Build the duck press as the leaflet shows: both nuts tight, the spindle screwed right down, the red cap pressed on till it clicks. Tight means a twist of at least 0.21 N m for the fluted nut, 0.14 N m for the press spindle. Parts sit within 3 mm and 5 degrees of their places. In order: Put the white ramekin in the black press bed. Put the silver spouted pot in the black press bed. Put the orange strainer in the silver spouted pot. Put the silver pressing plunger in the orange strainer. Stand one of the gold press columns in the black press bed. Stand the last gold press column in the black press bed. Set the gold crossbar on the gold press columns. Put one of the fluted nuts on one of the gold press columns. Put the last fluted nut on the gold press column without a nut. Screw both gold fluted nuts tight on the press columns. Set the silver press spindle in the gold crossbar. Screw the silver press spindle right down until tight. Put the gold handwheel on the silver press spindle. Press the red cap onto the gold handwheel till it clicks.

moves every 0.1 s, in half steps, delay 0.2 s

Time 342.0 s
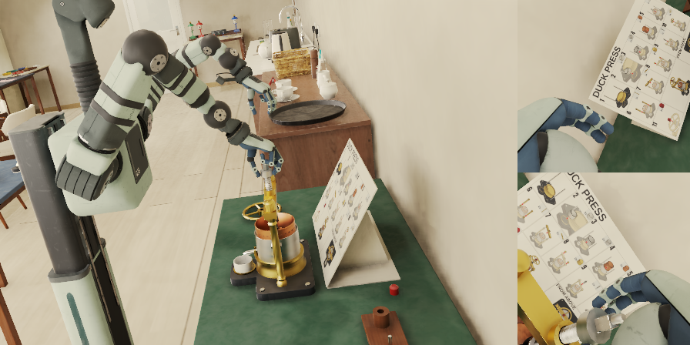C520 R486613557500600500599500513040t510513604i520567606m504564605r492535550e437522505 L487594649500600500410500543044t513489605i520433605m506432605r492466556e403555679

Rm500500501r500500503
R498484497t500501500
R498458497i500499500m500498500
R499436498
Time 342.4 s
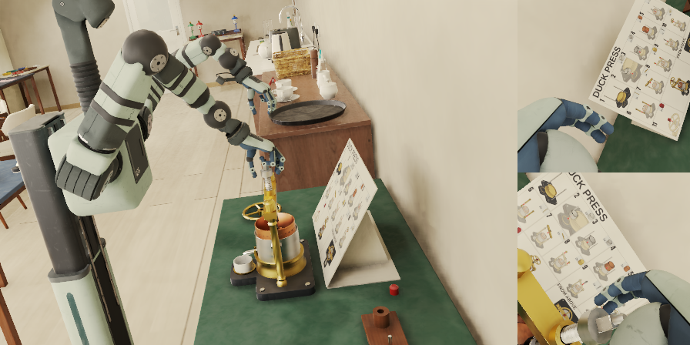C520 R486612557500600500599500513048t512509605i520569606m505569606r492534555e437521505 L487594649500600500410500543044t513489605i520433605m506432605r492466556e403555679

R499430498
R496448498
R497476499
R499494498
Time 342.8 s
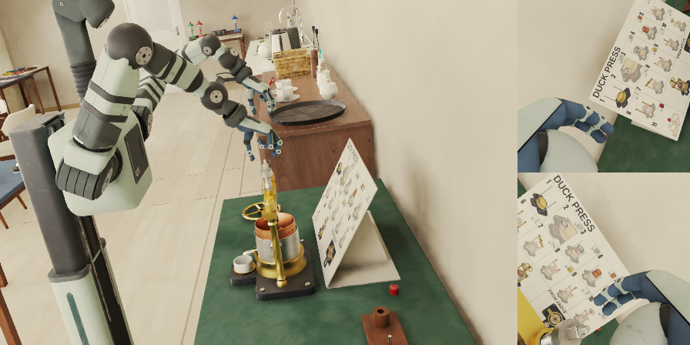C520 R486598557500600500599500513046t512510604i520568606m505569605r491534555e430517502 L487594649500600500410500543044t513489605i520433605m506432605r492466556e403555679

hold
hold
hold
hold
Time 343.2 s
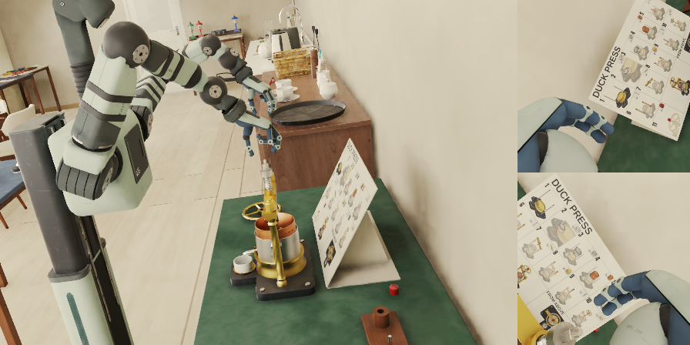C520 R486598557500600500599500513046t512510604i520568606m505569605r491534555e430516502 L487594649500600500410500543044t513489605i520433605m506432605r492466556e403555679

R498500494
hold
hold
hold
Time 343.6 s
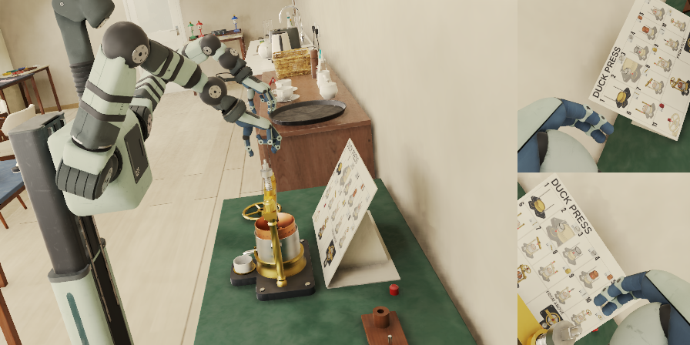C520 R486598556500600500599500513046t512510604i520568606m505569605r491534555e430516501 L487594649500600500410500543044t513489605i520433605m506432605r492466556e403555679

R497492468 L483522504t500502500i500498500m500499500e497530509
R498486436 L471550510e490568521
R498484416500496500500e485504418 L468572510e486588522
R499482403500490500500e479512403 L468588510e481592518
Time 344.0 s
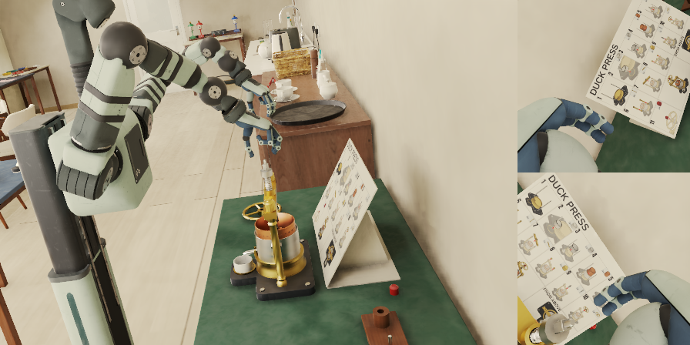C520 R486597550500600500599500513046t512510604i520568606m505569605r491534555e428516495 L484600650500600500410500543046t513490605i520431605m506431605r492466556e401562681

R498484397500484500500e469518395 L470594509501498502500
R495484397500482500500e462526395 L474594508
R493484401500480500500e460534399 L478596507502498499500e467558501
R492484404498478501500e463550399 L480600509
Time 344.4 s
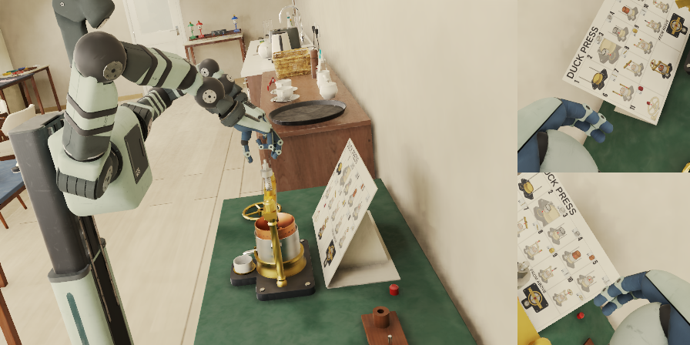C520 R487593528500600500597500523046t512510604i520568606m505569605r491534555e421520471 L478620653500600500409500542047t513490605i520431605m506431605r492466556e396581684

R493486401498478501500e472570398 L480600506
R497490396500480500500e475586403 L484600501
R498492395500486500500e477586421 L486602500
R498492395497492499500e478574443 L489602502
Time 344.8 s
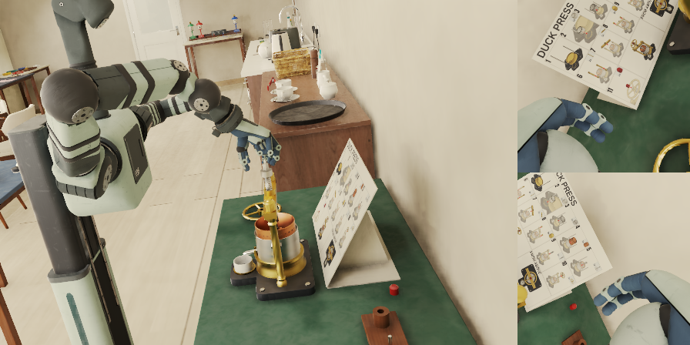C520 R486590503500600501592500540046t512510604i520568606m505569605r491534555e414535449 L474646654500600500409500541047t513490605i520431605m506431605r492466556e389591683

R498494397e479566456 L492596503
R498498397 L494590502
R499506399500500500500 L496574501
R500510408 L496554501e523490501
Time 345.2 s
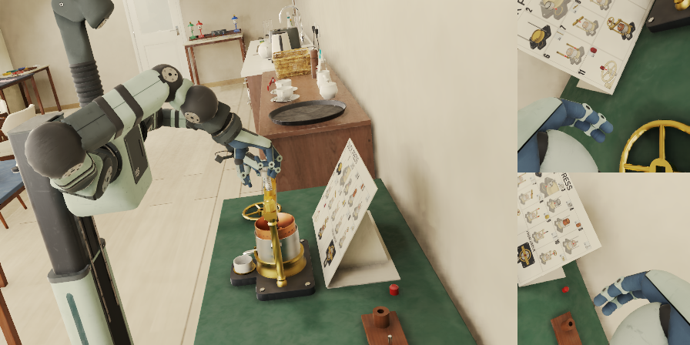C520 R486590483500600500591500542046t512510604i520568606m505569605r491534555e408551437 L473665655500600500409499541047t513490605i520431605m506431605r492466556e389592683

R499514423 L497528499
R496516445
R497510471
hold
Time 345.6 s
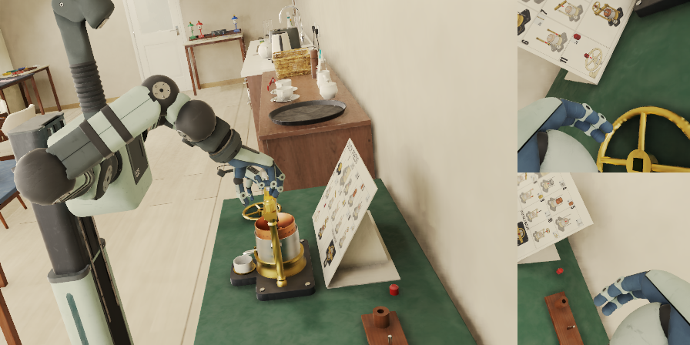C520 R486593465500600500591499542046t512510604i520568606m505569605r491534555e404558434 L473673655500600501409500541047t513490605i520431605m506431605r492466556e392590683

hold
hold
hold
hold
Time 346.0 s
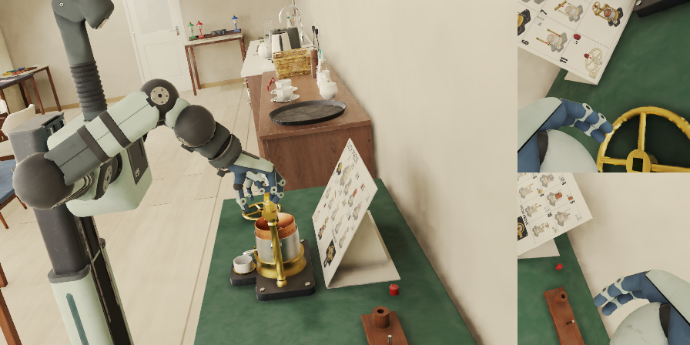C520 R486593465500600500591500542046t512510604i520568606m505569605r491534555e404558434 L472673655500600500409500541047t513490605i520431605m506431605r492466556e392590683

R498500501
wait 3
L498518504e501516497
R497498499 L499538506e494544492
L499540503e495552489
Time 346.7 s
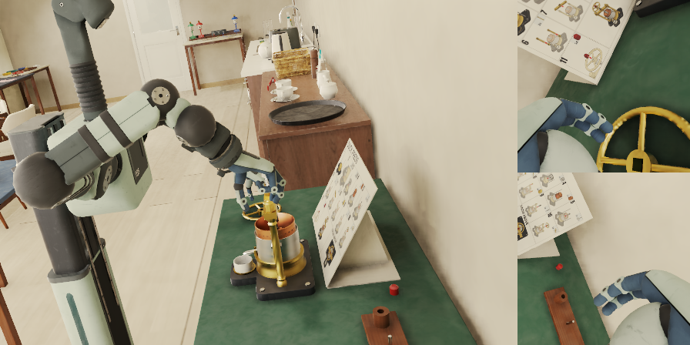C520 R486593465500600500591500542046t512510604i520568606m505569605r491534555e404558434 L472673655500600500409500541047t513490605i520431605m506431605r492466556e392592683

L497536502e495544489
L497534502
L496530501
L497518499
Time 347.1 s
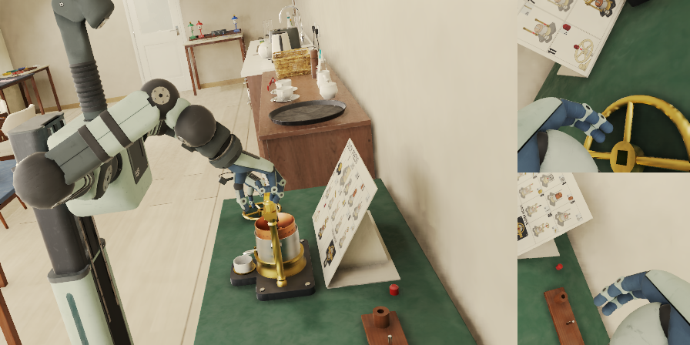C520 R486593465500600500591500542046t512510604i520568606m505569605r491534555e404558434 L472682656500600500409500541047t513490605i520431605m506431605r492466556e391602681

hold
hold
hold
hold
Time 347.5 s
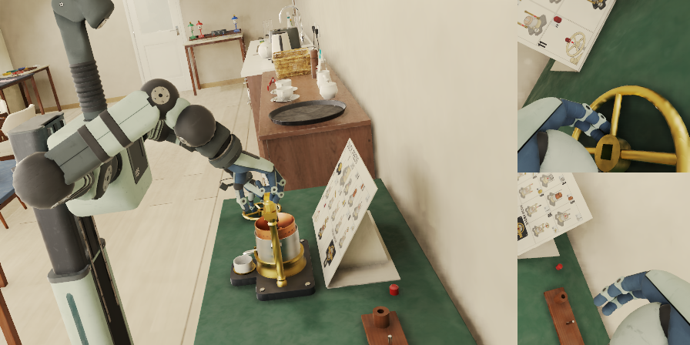C520 R486593465500600500591500542046t512510604i520568606m505569605r491534555e404558434 L472686656500600500409500541047t513490605i520431605m506431605r492466556e391604680

L498498501
L499498503
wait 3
L498496497
L498496494
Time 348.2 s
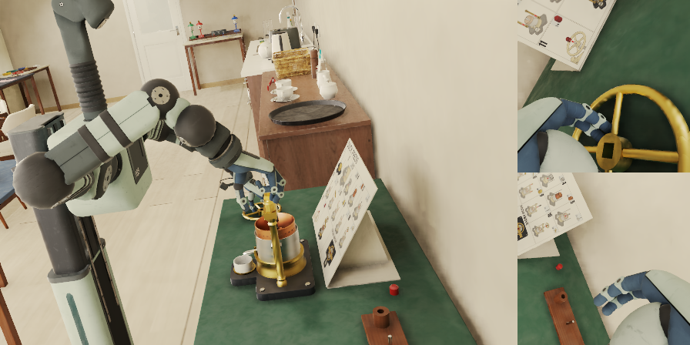C520 R486593465500600500591500542046t512510604i520568606m505569605r491534555e404558434 L472686656500600500409500541047t513490605i520431605m506431605r492466556e391604680

hold
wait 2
Lt500496500i500503500m500504500
Lt500495500i500505500m500505500
Lt500495500i500505500m500505500
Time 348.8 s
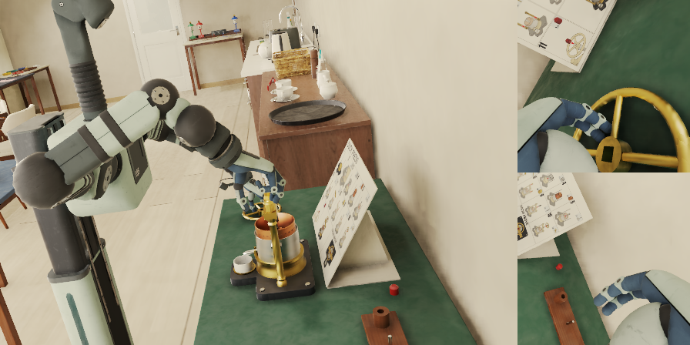C520 R486593465500600500591500542046t512510604i520568606m505569605r491534555e404558434 L472685655500600500409500541046t513490605i520431605m506432605r492466556e391604680

Lt500495500i500505500m500505500
Lt500496500i500505500m500505500
Lt500496500i500505500m500505500
Lt500496500i500505500m500505500
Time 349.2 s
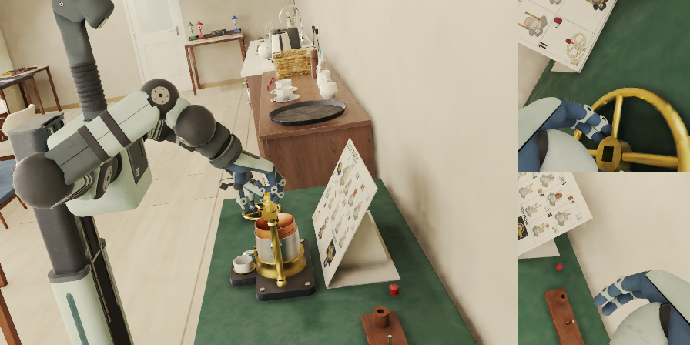C520 R486593465500600500591500542046t512510604i520568606m505569605r491534555e404558434 L472685655500600500409500541034t513484605i520437605m506438605r492466556e391604680

Lt500495500i500505500m500505500
L497498499t500499500i500501500m500501500
Lt500493498i500503499m500503498r500500499
Lt500487496i499505498m499505497r500500497
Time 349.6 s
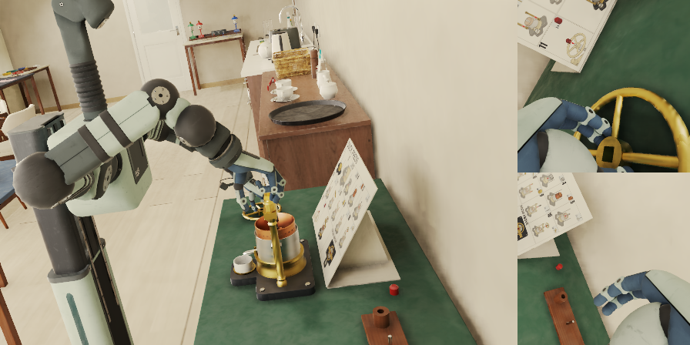C520 R486593465500600500591500542046t512510604i520568606m505569605r491534555e404558434 L473685655500600500409500541027t513482605i520441606m506442606r492466556e391604680

Lt501485496i499507498m499507497
Lt500491498i500504499m500505499
Lr500500498
Lr500500498
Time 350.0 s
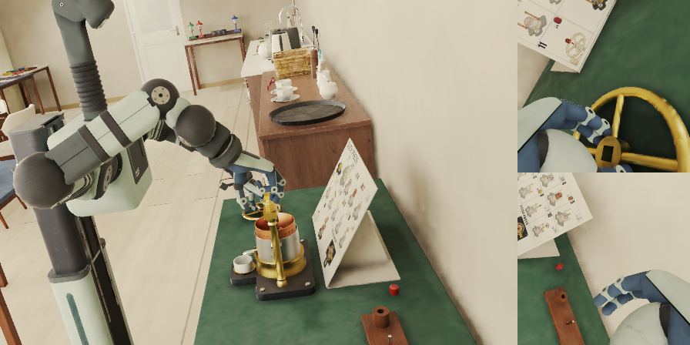C520 R486593465500600500591500542046t512510604i520568606m505569605r491534555e404558434 L472686655500600500409500541025t513480604i520442605m505442605r492466553e391604680

Lr500500498
hold
L499494498m499505498r500500498
L499486498
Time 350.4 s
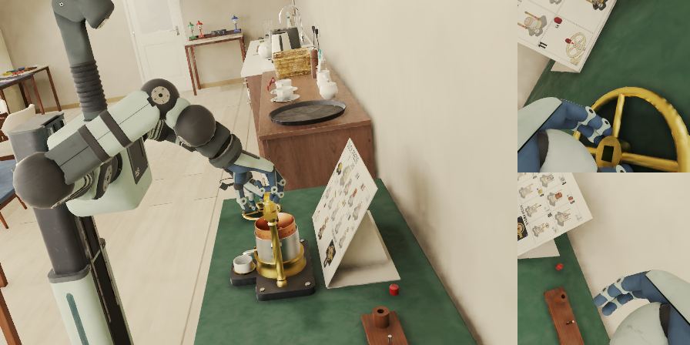C520 R486593465500600500591500542046t512510604i520568606m505569605r491534555e404558434 L472686655500600500409500541025t513480604i520442605m506442605r492466551e391604680

L500472500t500490498m499506498r500499498
L500456500t500489497i499504499r500499498
L499454498t501487497i499505499m500508497
L498474497r500499499
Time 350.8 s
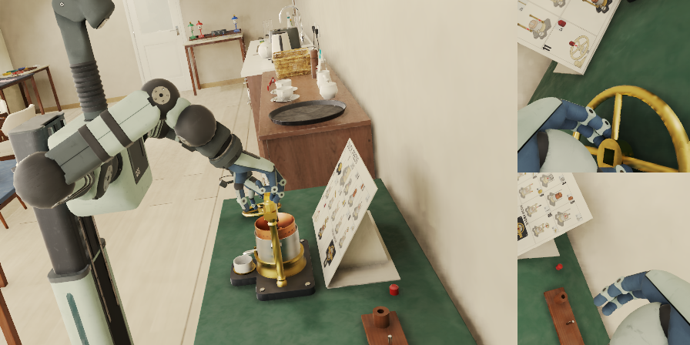C520 R486593465500600500591500542046t512510604i520568606m505569605r491534555e404558434 L473679655500600500409500541024t513479604i520443605m505442605r492465548e392598681

hold
hold
hold
L500466486500504500500
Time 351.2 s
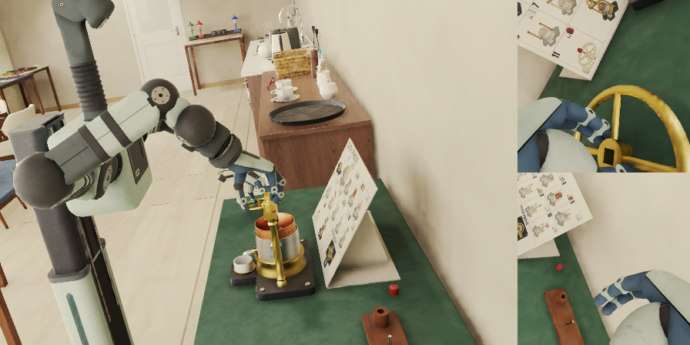C520 R486593465500600500591500542046t512510604i520568606m505569605r491534555e404558434 L473678655500600500409500541024t513479604i519443605m506442605r492464547e392595682

L502434467503510501500e517452508
L503420454504514499500e513460505
L503414447503516501500e509472503
L503410444503516501500
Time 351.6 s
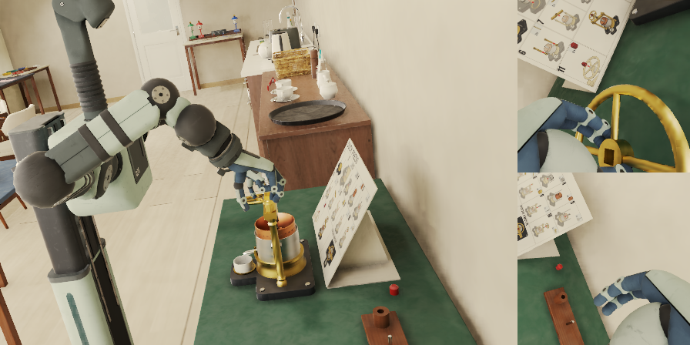C520 R486593465500600500591500542046t512510604i520568606m505569605r491534555e404558434 L474667649500600502412499547024t513479604i519443605m506442605r492464547e394588683

L508404444504516499500
L507408442503516501500
L507410439503516501500
L508412437504516499500
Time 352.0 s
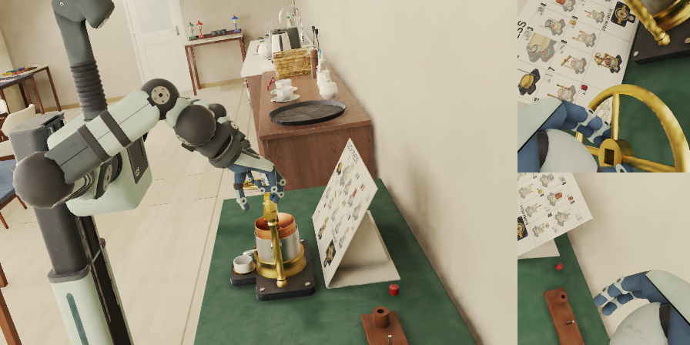C520 R486593465500600500591500542046t512510604i520568606m505569605r491534555e404558434 L475645635500600505419497559024t514479604i519443605m506442605r492464547e400578683

L508410434504516499500
L507416432503516501500
L506420431503516501500t499487497
L506422431503516498500
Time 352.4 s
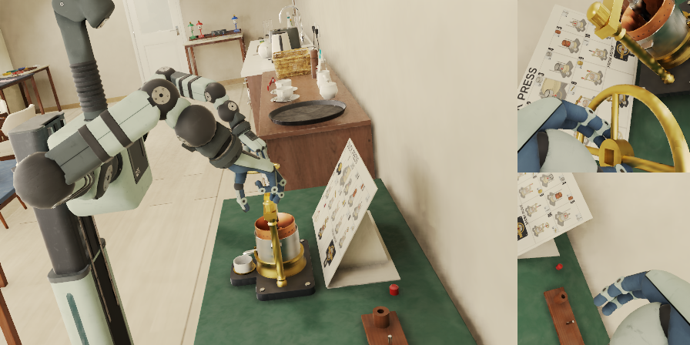C520 R486593465500600500591500542046t512510604i520568606m505569605r491534555e404558434 L478627620500600508427495568024t514479604i519443605m506442605r492464547e410558678

L506424431503516498500
L508422427502516499500
L509424424503516501500
L510428423504516499500
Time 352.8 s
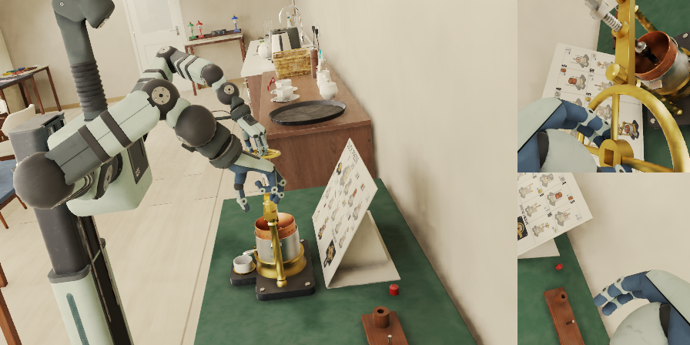C520 R486593465500600500591500542046t512510604i520568606m505569605r491534555e404558434 L479613607502599510435494576024t513479604i519443605m506442605r492464547e417541668

L511432420503516498500
L510438418502516499500e531462440
R497498502 L509444414502516499500
L511452410503516498500
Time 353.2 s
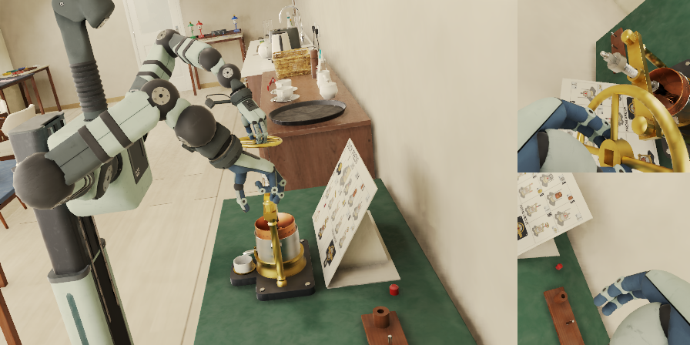C520 R486593464500600500591500542046t512510604i520568606m505569605r491534555e404558434 L482598588504599513445491583024t513479604i519443605m506442605r492464547e423529654

L512462404503516498500
L512482404502516496500
L510504408502516496500
L506522428502512499500
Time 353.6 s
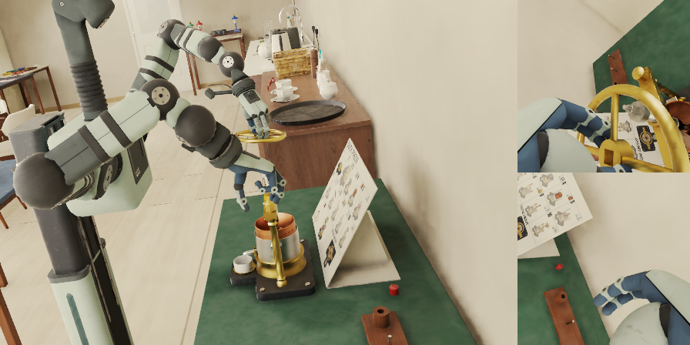C520 R486594464500600500591500542046t512510604i520568606m505569605r491534555e404558434 L485591567507599515456490589024t513479604i519443605m506442605r492464547e431523637

L501530456501508497500
L498518482499506498500
hold
hold
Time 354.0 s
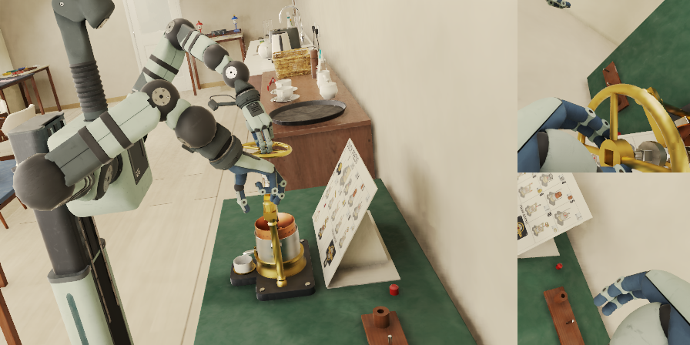C520 R486594464500600500591500542046t512510604i520568606m505569605r491534555e404558434 L487597555509598515463489592024t513479604i519443605m506442605r492464547e437524627

L497496502
L497498499501498497500
L496500501503498493500
L493502505505500489500
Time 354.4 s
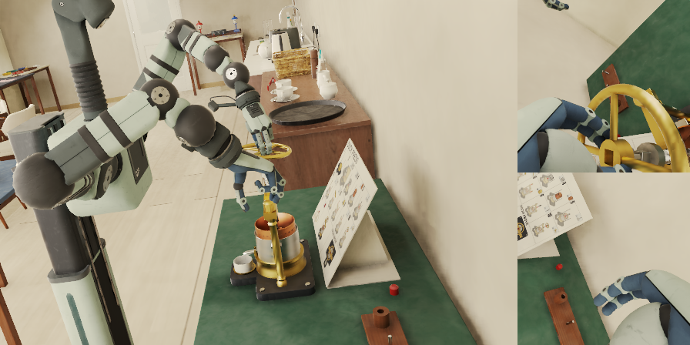C520 R486593464500600500591500542046t512510604i520568606m505569605r491534555e404558434 L487597555510598516462489592024t513479604i519443605m506442605r492464547e437524627

L492502506505500487500
L491504504503500486500
L492506503500500490500
L494506502501500494500
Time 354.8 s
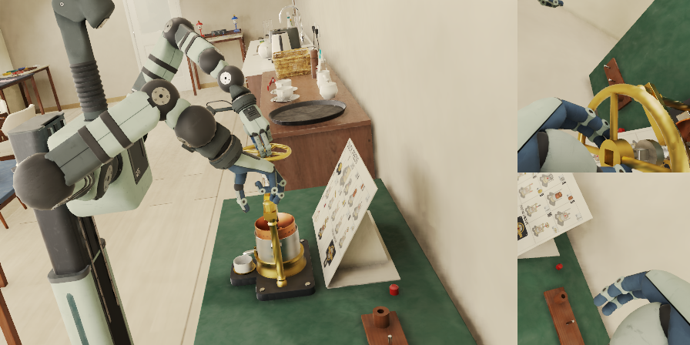C520 R486593464500600500591500542046t512510604i520568606m505569605r491534555e404558434 L486599556518597519461490591024t513479604i519443605m506442605r492464547e435522626

L497508499
L498508501
hold
hold
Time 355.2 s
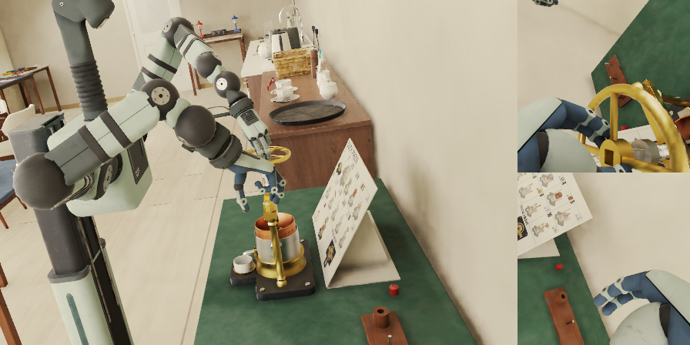C520 R486594464500600500591500542046t512510604i520568606m505569605r491534555e404558434 L486601556520596519461490591024t513479604i519443605m506442605r492464547e436522625

Lt501488497i500504499m499509497
hold
hold
hold
L497502502502500496500
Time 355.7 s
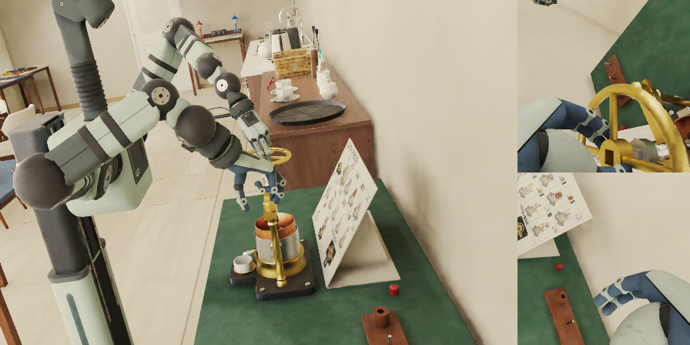C520 R486593465500600500591500542046t512510604i520568606m505569605r491534555e404558434 L486601556520596519461490591024t514479604i520443605m505442605r492464547e436522625

L496508501504502495500
L496510501
L497508502
L498504504
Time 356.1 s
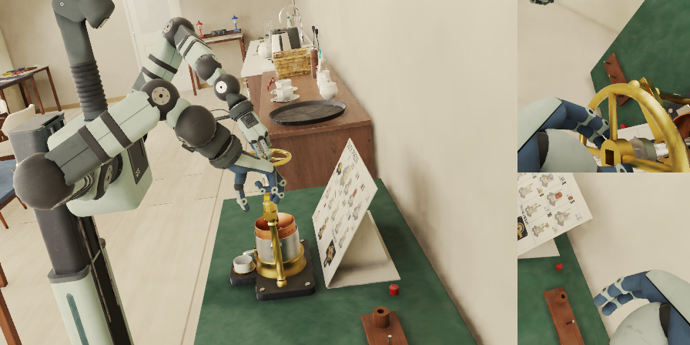C520 R486593464500600500591500542046t512510604i520568606m505569605r491534555e404558434 L486603556522595521461489592024t514479604i520443605m505442605r492464547e436522624

hold
L497496502
hold
hold
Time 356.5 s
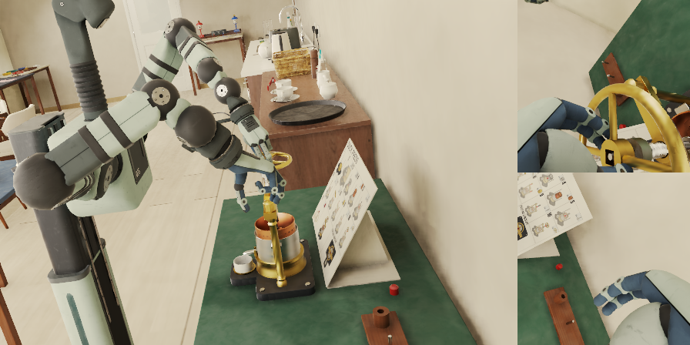C520 R486594464500600500591500542046t512510604i520568606m505569605r491534555e404558434 L486604556522595521461489592024t514479604i520443605m505442605r492464547e437523624

Lt499487497
hold
L495496503
hold
hold
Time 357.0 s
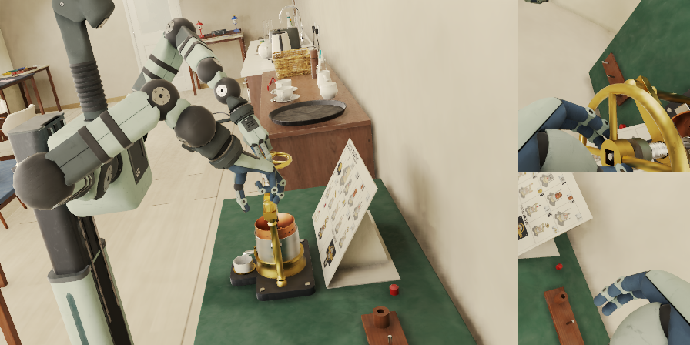C520 R486594464500600500591500542046t512510604i520568606m505569605r491534555e404558434 L486604556522595521461489592024t513479605i520443605m505442605r492464547e437523624

L497502502501500497500e509506499
L497508502502500496500
L496510501
L496508501503500498500
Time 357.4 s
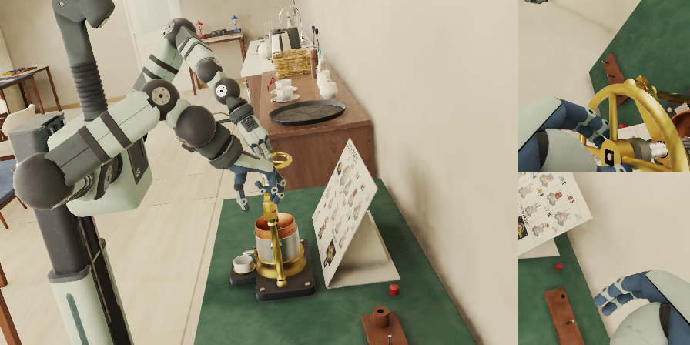C520 R486593464500600500591500542046t512510604i520568606m505569605r491534555e404558434 L486605556523595521461489592024t513479605i520443605m505442605r492464547e438523624

L497504502
hold
hold
hold
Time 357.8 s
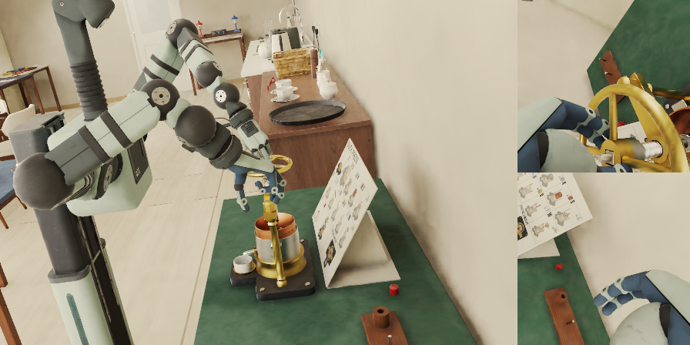C520 R486594464500600500591500542046t512510604i520568606m505569605r491534555e404558434 L486607556525594523461488591024t513479605i520443605m505442605r492464547e438524623

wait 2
L497500502t499494498i500502499m500504498
Lt501500500i500501500m500501500
Lt500501500i500499500m500499500
Li500499500
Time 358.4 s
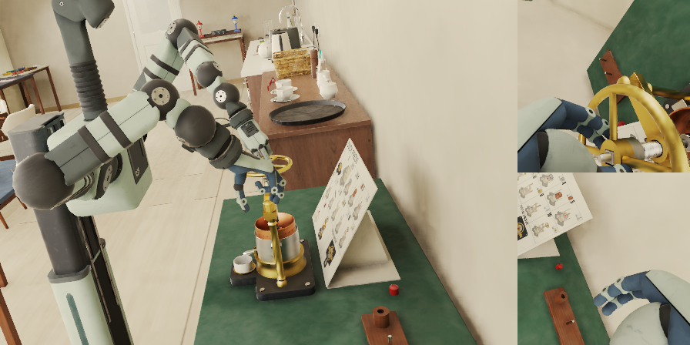C520 R486593464500600500591500542046t512510604i520568606m505569605r491534555e404558434 L486608556525594523461488591025t513480604i520443605m505442605r492464547e438524623

Li500499500m500499500
Lt500501500i500498500m500499500
Lt500505500i500494500m500495500
Lt500509500i500491500m500491500r500501504
L498498501t500507500i500494500m500493500
Lt500503500m500497500r500501505
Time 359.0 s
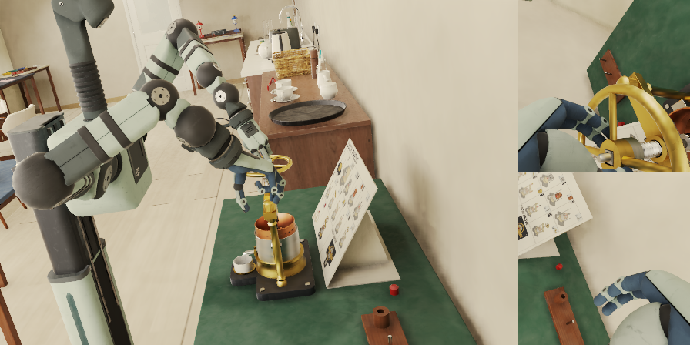C520 R486593464500600500591500542046t512510604i520568606m505569605r491534555e404558434 L485607556525594523461488591037t513485605i520436605m505436605r492465548e438524623

Lr500501504
Lm500501500r500501504
L497490502
L497472502
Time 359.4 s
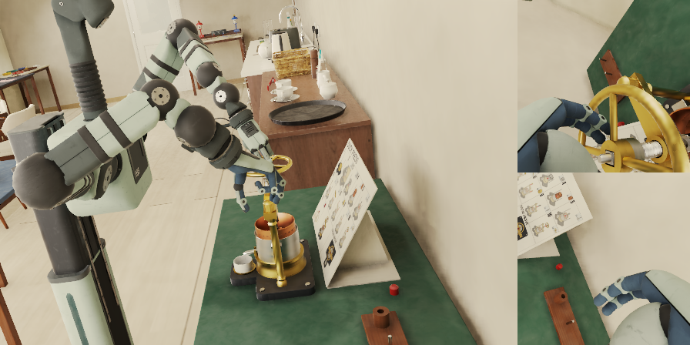C520 R486594464500600500591500542046t512510604i520568606m505569605r491534555e404558434 L486607556525594523461488591043t513488605i520434605m505433605r492466554e438524623

L498458504
L499454503
L498466501
L498484501
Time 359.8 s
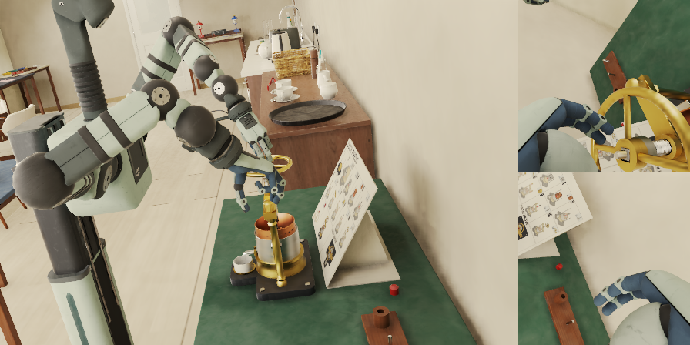C520 R486593464500600500591500542046t512510604i520568606m505569605r491534555e404558434 L486600556525594523461488591042t513488605i520434605m505433605r492466555e435521624

hold
hold
hold
hold
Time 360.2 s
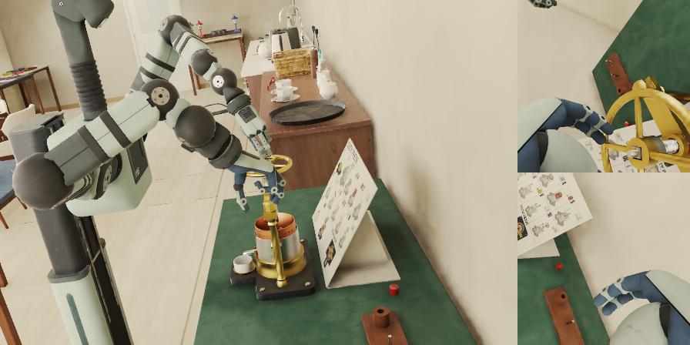C520 R486594464500600500591500542046t512510604i520568606m505569605r491534555e404558434 L486598556524594523461488591042t513488605i520434605m505433605r492466555e434520624

L496470505
L496440505
L495440503
L497454502
L498474501
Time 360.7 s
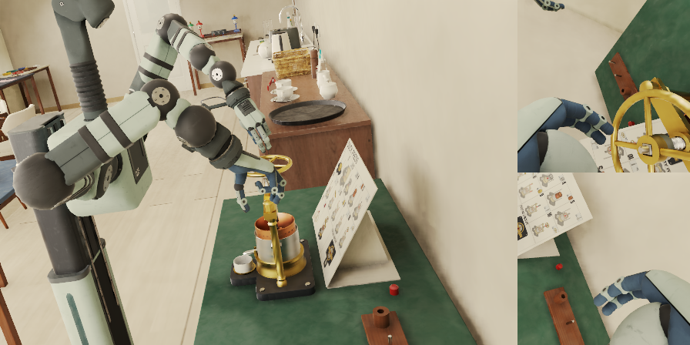C520 R486593464500600500591500542046t512510604i520568606m505569605r491534555e404558434 L485590556525594523461488591042t513488605i520433605m505433605r492466555e430518625

L498492501
hold
hold
B501500500
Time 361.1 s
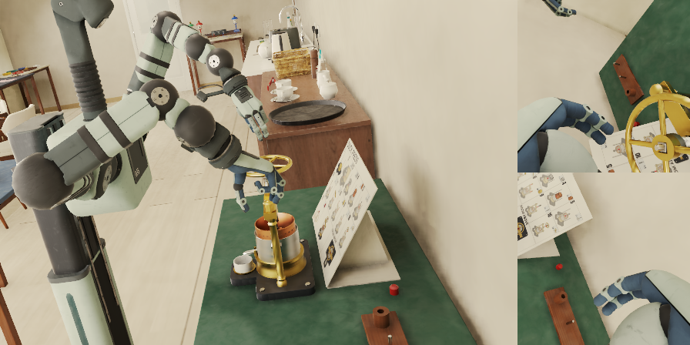C520 R486594464500600500591500542046t512510604i520568606m505569605r491534555e404558434 L485585556525594523461488591042t513488605i520433605m505433605r492466555e428517625

B508501499
B520501499
B530502499
B533502499
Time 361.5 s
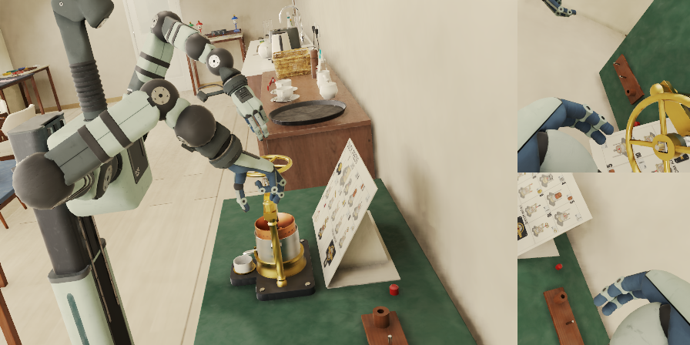C520 R487593464501600500591499542046t512510604i520568606m505569605r491534555e408558434 L486585556525594523461488591042t513488605i520433605m505433605r492466555e432517625

B528502498
B515501499
hold
hold
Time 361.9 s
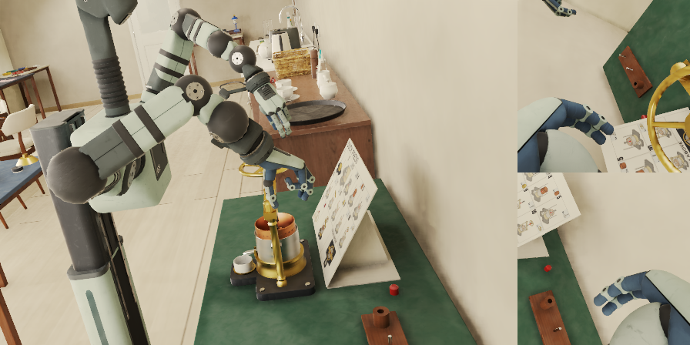C520 R503595465499600500591501542046t512510604i520568606m505569605r491534555e419558434 L503587556524594523462488592042t513488605i520433605m505433605r492466555e444517625

L487492502499500498500
hold
hold
hold
